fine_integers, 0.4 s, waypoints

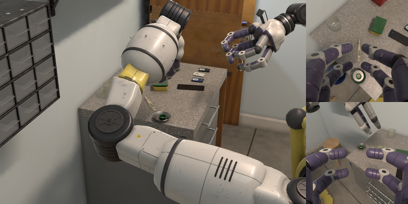R 667 -161 220, 30 85 -43, 93 -35 -5, 45, tips 29 -35 211, 29 35 210, -29 35 210, -29 -35 210. L 855 73 171, 52 -19 -83, -34 -94 0, 22, tips 29 23 235, 29 -24 235, -29 -24 235, -29 24 235. Camera -299 1109 885, 65 -59 -48, -67 -74 0
66654,-16143,21995,-18471,-12280,-11196,4470,2947,-3542,21083,2948,3488,21028,-2948,3465,21012,-2948,-3523,21015,85516,7336,17108,28729,-5036,8733,2180,2948,2349,23460,2948,-2391,23457,-2948,-2438,23478,-2948,2449,23503

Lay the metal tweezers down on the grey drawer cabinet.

66695,-16107,21973,-18488,-12294,-11183,4492,2947,-3538,21084,2948,3496,21018,-2948,3473,21003,-2948,-3550,21006,85182,7443,17362,28788,-5069,8499,2156,2948,2358,23459,2948,-2403,23451,-2948,-2398,23464,-2948,2443,23504
